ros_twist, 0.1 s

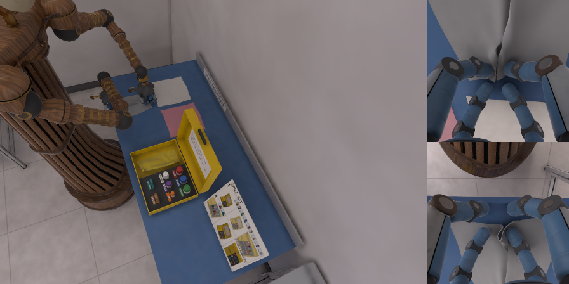R 172 241 841, 2 -13 -99, 33 94 -11, 45, tips 0 -32 178, 32 0 177, 0 33 178, -32 0 178. L 400 356 840, 8 -4 -100, -94 32 -8, 30, tips 0 26 177, 24 0 177, 0 -24 177, -24 0 176. Base. Camera 793 -830 2392, 6 50 -86, 99 7 11

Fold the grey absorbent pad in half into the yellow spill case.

right_twist: {linear: {x: 0.004, y: 0.009, z: 0.002}, angular: {x: 0.00, y: 0.00, z: 0.00}}
right_gripper: {position: 0.041}
right_thumb: {thumb_x: 0.000, thumb_y: 0.012, thumb_z: 0.003}
right_index: {index_x: 0.000, index_y: 0.000, index_z: 0.000}
right_middle: {middle_x: 0.001, middle_y: -0.003, middle_z: 0.009}
right_ring: {ring_x: 0.000, ring_y: 0.000, ring_z: 0.000}
left_twist: {linear: {x: 0.000, y: 0.000, z: 0.000}, angular: {x: 0.00, y: 0.00, z: 0.00}}
left_gripper: {position: 0.030}
left_thumb: {thumb_x: 0.000, thumb_y: 0.000, thumb_z: 0.000}
left_index: {index_x: 0.000, index_y: 0.000, index_z: 0.000}
left_middle: {middle_x: 0.000, middle_y: 0.000, middle_z: 0.000}
left_ring: {ring_x: 0.000, ring_y: 0.000, ring_z: 0.000}
cmd_vel: {linear: {x: 0.000, y: 0.000}, angular: {z: 0.00}}
